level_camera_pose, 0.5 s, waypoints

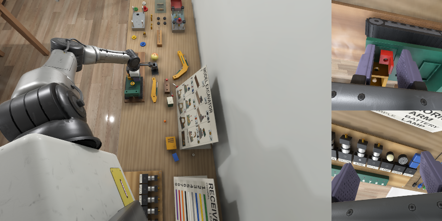R 30 726 -314, -1 100 -2, 50 -1 -86, 94. L -188 831 559, 0 100 0, 5 0 -100, 36. Base. Head 61 69. Camera 936, 0 93 36, 100 0 0
R508681172499600498550499414094 L453708390500600500505500400036 B500500500 E500500

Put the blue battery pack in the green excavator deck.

R508682172499600499550499414094 L460698375500600500472500404036 E499500
